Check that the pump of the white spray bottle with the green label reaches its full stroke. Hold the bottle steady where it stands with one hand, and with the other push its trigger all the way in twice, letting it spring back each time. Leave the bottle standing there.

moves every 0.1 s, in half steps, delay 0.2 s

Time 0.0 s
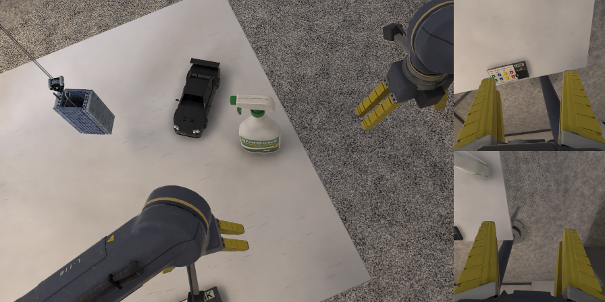C569 R564683339500600500597500525110e629632283 L470685276500600500597500525110e403637223

hold
R494500502502496502500 L500504506504500502500
R484502505506490504500 L497508516510502503500
R471502508509484507500 L496512528516502505500
R459500509513478511500 L491516539523502510500
R453500510515472515500 L490520547529504512500
R451500512517470515500 L488522551531504513500
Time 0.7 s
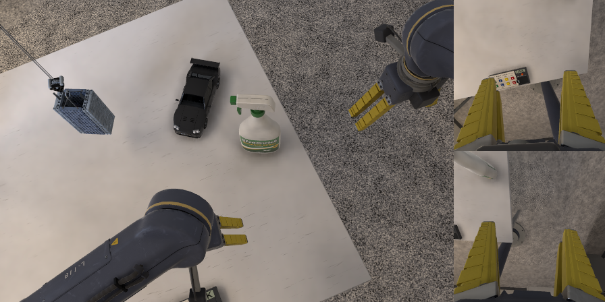C569 R559683340496600505594502533110e628634283 L469687280497600509597501524110e403639224

R449502512519468516500 L486524551533504513500e504554494
R447500512519468516500 L488524551533504513500
R447500512519470516500 L488524551533504513500
R449500512519470516500 L486522553533504513500
R449500512519470518500 L486522551533504513500
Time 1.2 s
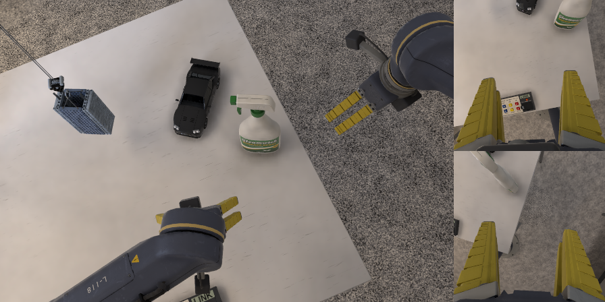C569 R544683344477596518578507562110e625644283 L465693295485591539597507521110e405653223

R447500514517470517500 L486520553533504513500
R447502514517470515500 L486520553533504513500
R447500512519468516500 L486520551535504513500
R449502512519468516500 L488520549535504513500
R447502514519470518500 L488520549533504513500
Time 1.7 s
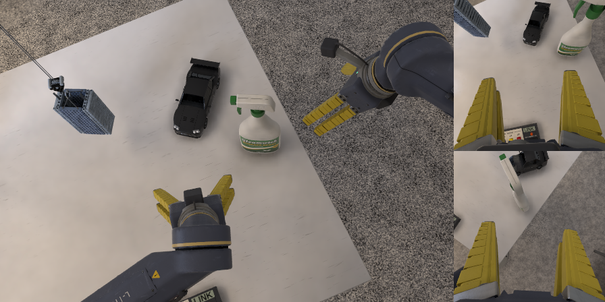C569 R531683347460589522558506581110e622651283 L462699308478576561597511521110e407664221

R447504512519470518500 L488522551533506513500
R447504510519470516500 L492520550535506513500
R449506510519470516500 L492518548533504513500
R453510508517472515500 L492516548531504513500
R461510509515478513500 L495512542527504510500
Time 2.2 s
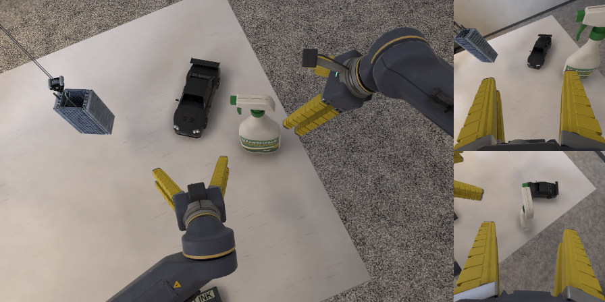C569 R517683350441578522532498595110e614660282 L459704322473552581596516521110e409675218

R469508506511482511500 L498510530521504508500
R482504503507488507500 L501506518514502505500
R492502501 L501502508
hold
hold
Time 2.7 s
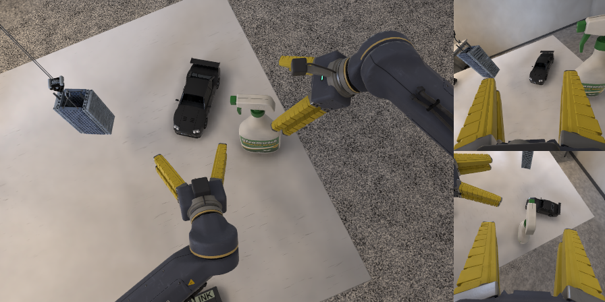C569 R508685352431570518515490598110e607666281 L458706330472534590596520522110e413681218

R500502502500502500460 L498502502
R489514507500502500460 L499502512
R475528512500500500460 L500504522500502500500
R459542517498502500500 L501506536e512490521
R449548516500504500500 L502508544
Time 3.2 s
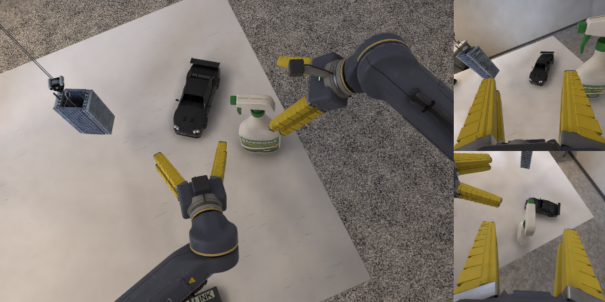C569 R507688353431570519516490598110e606666280 L458707332472534590596520522110e413681218

R453546514502504498460 L504506548500502500500
R467536511502504498460 L506508549
R481516507500502500460 L506506549e526490530
R496506502500502500460 L506508549500502500500
R500500500502502500460 L506508547
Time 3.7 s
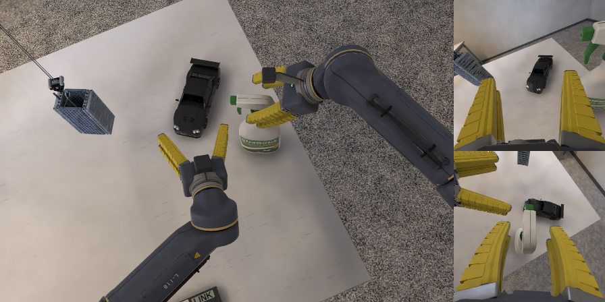C569 R496699356431570519518491598067e591668279 L459709346473534590596520521110e420679226

R500500500502500500460 L506508545
R500500500500500500460 L507508539500502498500
R500498500500500500471 L506506529
R500498500500500500500 L503504514
hold
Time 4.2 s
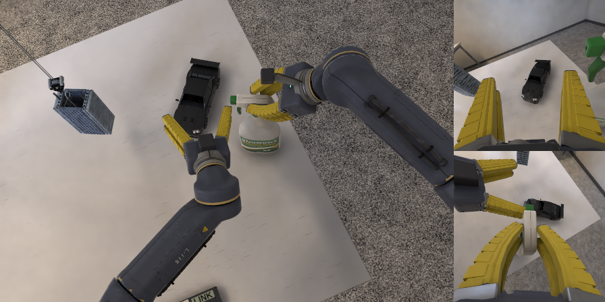C569 R496699356432570520518490598023e591668279 L460711357475534591596519519110e427678233

hold
hold
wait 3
R498498502
hold
hold
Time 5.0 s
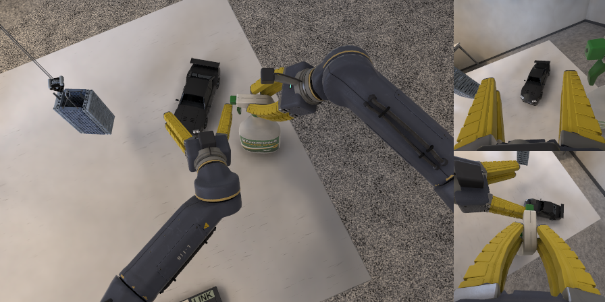C569 R496699356432570520518490598023e591668279 L461711357475534591596519519110e428678233

hold
R500500500 L514500499e505496506
R500502500 L528500498
R498502500 L534500497
R494502500 L530500496
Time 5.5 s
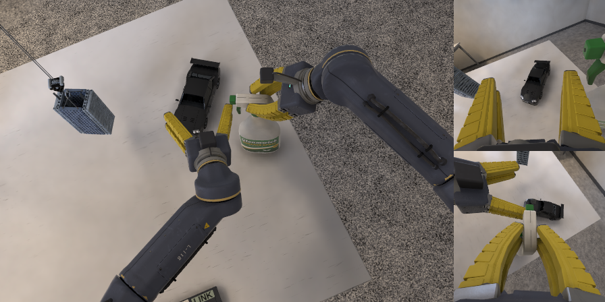C569 R496699357432570520518490598023e591668279 L463711357475534591596519519110e429678234

R490502499 L534500497
R490502499 L534498499500502500500
L526496500
L518498499
hold
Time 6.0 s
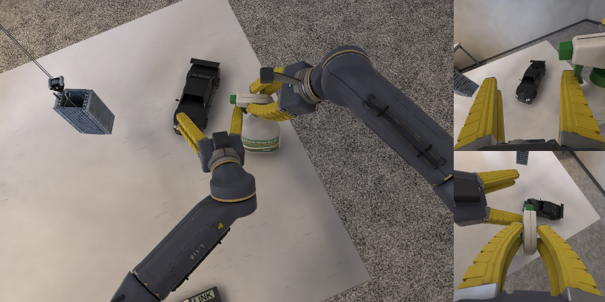C569 R496699357432570520519490598023e591667279 L468712357474534590596520520106e432679235

hold
R492502497 L500498500
R496502498 L484498501
R498502498 L470498504e478486494
R500502498 L468498503
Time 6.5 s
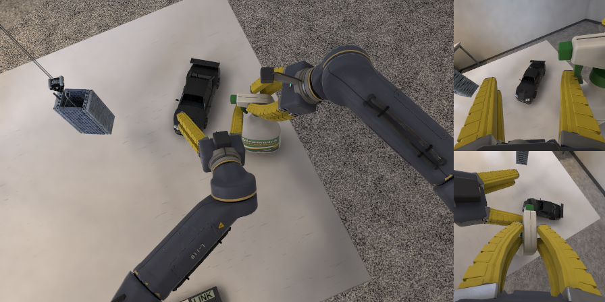C569 R496699357432570520519490598023e591668279 L466711357474534590596520520108e431679235

L476500502
L488500501
L508500501
R498502502 L520500500
R496502502 L530500500
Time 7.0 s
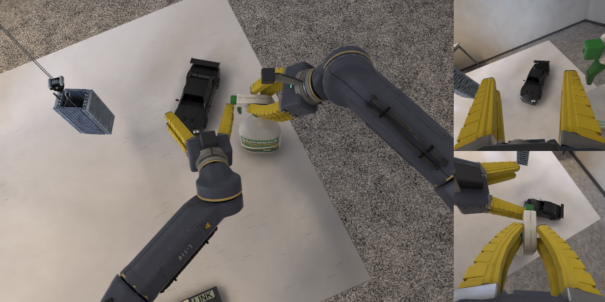C569 R496699356431570520518490598023e591668279 L462711357475534591596519519110e428677234

R494502502 L532500499
R492500499 L536498499
R488500499 L536496499e515500509
L526496498
hold
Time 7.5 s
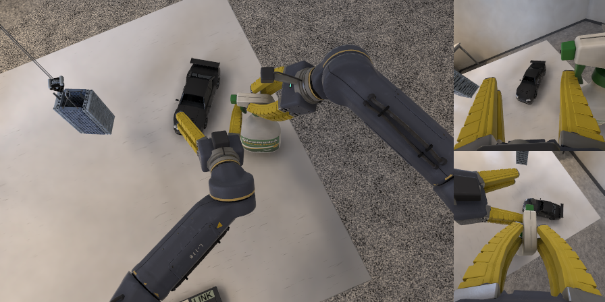C569 R496699357432570520519490598023e591668279 L468712357474534590596520520107e431679235

hold
L518496499
L514496499
R492500497 L502496500
R494500498 L486498501
R498500498 L468496503
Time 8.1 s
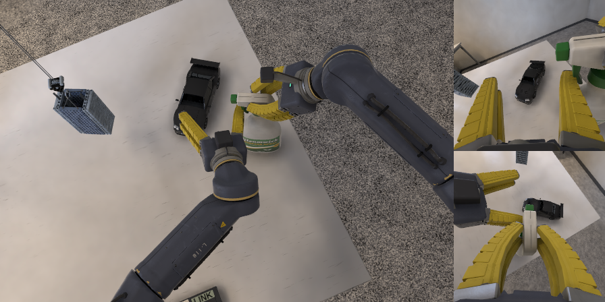C569 R496699357432571520519490598023e591667279 L469711357474534590596520520107e432679236

R498500498 L461498505
L474500502
hold
hold
R500502500
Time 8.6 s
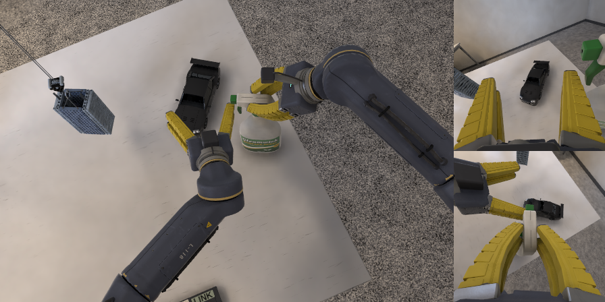C569 R496699357432570520518490598023e591668279 L461711357475534591596519519110e428678233

R500502500500500500540
R500500500500500500540 L497498490e490494495
R500500500500500500540 L496494478
R500500500500500500538 L495492463
R500500500 L494494451
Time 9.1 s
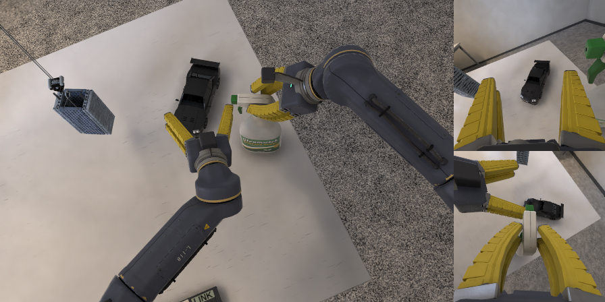C569 R496699357432570520518490598040e591668279 L461710355475534591596519519110e426677232

L492494447
L492490447e464502469
L494490445
R502498500 L494492445
R516482495 L492492445
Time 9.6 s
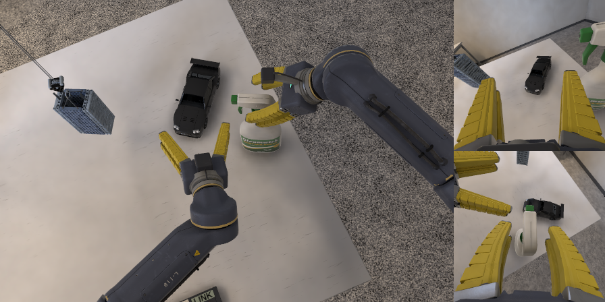C569 R496699357432570520518490598067e591668279 L459708341475534591596519519110e417679223

R535464489 L495490443e471500468
R558446479 L497488442
R569436469 L497488444
R573438460 L496490446
R572444450 L496490448e478500472
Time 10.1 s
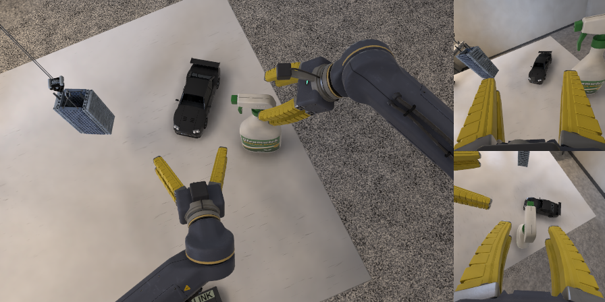C569 R507688352432570520519490598067e606667280 L458705325475534591596519519110e409680214

R560460449 L495492459
R545474460 L498494474
R524490476 L499498486
R509496491
hold
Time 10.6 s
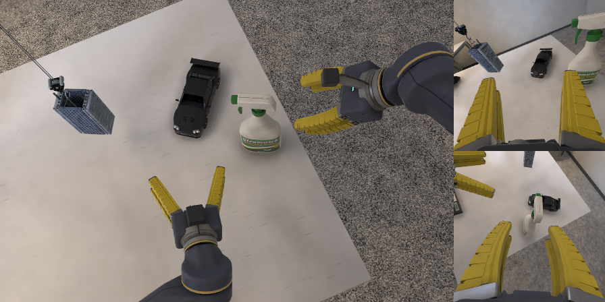C569 R521678341432570521519490598067e624666278 L457703316475534591596519519110e405680208

hold
hold
hold
hold
hold
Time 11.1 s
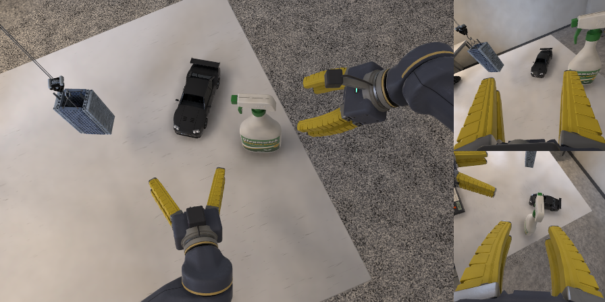C569 R521678341432570520518490598067e624666278 L457703316475534591596519519110e405680208

hold
hold
hold
hold
hold
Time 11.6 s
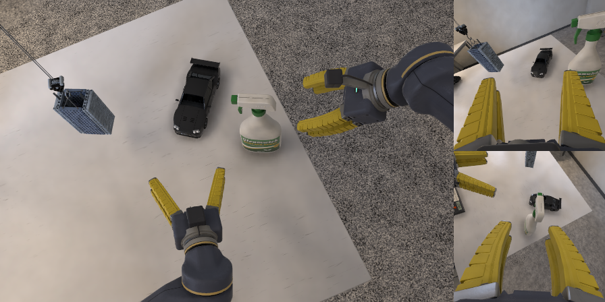C569 R521678341432570520518490598067e624666278 L457703316475534591596519519110e405680208

done
